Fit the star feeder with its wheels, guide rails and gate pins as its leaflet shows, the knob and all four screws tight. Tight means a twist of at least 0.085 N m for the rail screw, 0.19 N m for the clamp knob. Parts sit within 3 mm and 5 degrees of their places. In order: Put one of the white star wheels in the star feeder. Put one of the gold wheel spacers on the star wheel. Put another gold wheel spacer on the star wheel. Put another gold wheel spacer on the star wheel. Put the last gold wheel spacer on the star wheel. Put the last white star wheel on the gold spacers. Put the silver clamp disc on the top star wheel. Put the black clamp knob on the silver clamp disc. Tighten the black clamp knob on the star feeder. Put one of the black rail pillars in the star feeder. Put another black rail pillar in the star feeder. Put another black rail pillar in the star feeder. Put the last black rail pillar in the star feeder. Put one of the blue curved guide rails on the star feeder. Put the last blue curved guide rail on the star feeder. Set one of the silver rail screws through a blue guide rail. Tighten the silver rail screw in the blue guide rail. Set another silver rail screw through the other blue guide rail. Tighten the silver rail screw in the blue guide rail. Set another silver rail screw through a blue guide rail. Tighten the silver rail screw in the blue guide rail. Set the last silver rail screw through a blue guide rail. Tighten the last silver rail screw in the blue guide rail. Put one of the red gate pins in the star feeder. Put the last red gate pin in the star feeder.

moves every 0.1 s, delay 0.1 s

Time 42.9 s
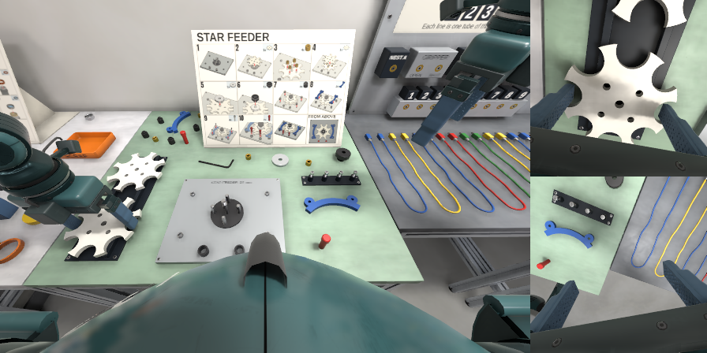C549 R572547316500600500583500556110e624525274 L416591297500600500600500501110e365538241 E500549

L500500500500500500476
hold
hold
hold
hold
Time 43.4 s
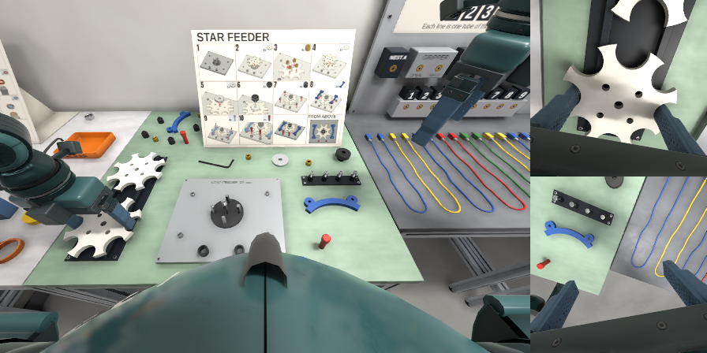C549 R572547316500600500583500556110e624525274 L416591297500600500600500501096e365538241 E500549

hold
L500490500
L502481501
L514479502500505501500
L527480503500510501500
L541483505500515500500
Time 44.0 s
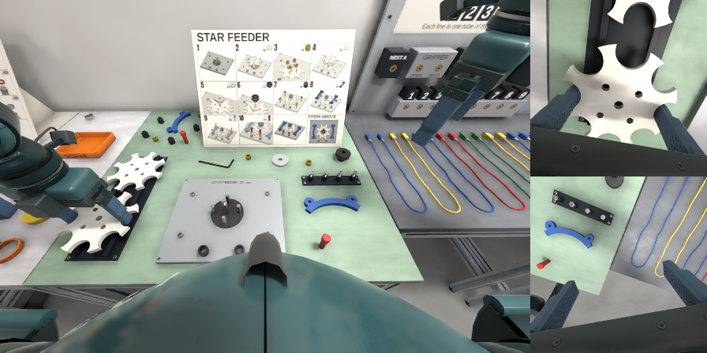C549 R572547316500600500583500556110e624525274 L419585297500600500600500498095e365537244 E500549

L551487506500518500500
L555489507500519500500e522487562
L555488507500519499500e529484559
L555488507500520499500e536484557
L554489507500520500500
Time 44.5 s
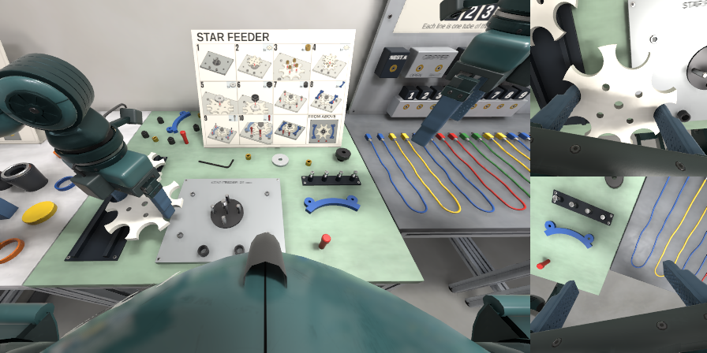C549 R572547316500600500583500556110e624525274 L446577300499600500594501465095e375531275 E500549

L554489507500519500500
L551490506500518499500
L544496505500516499500
L534503504500512499500
L519509503500507500500
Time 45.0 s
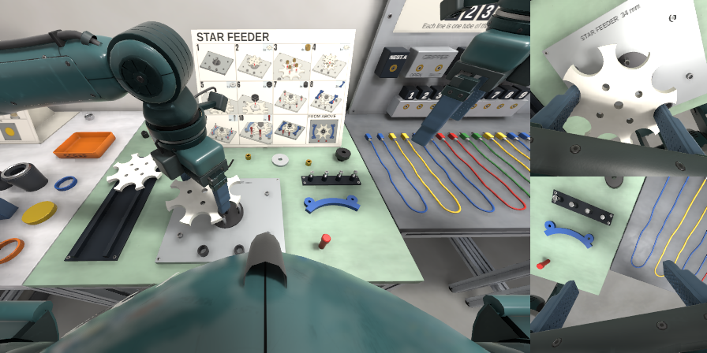C549 R572547316500600500583500556110e623525274 L474572303499600500576501435095e399526300 E500549

L506512501
L500509500
hold
hold
hold
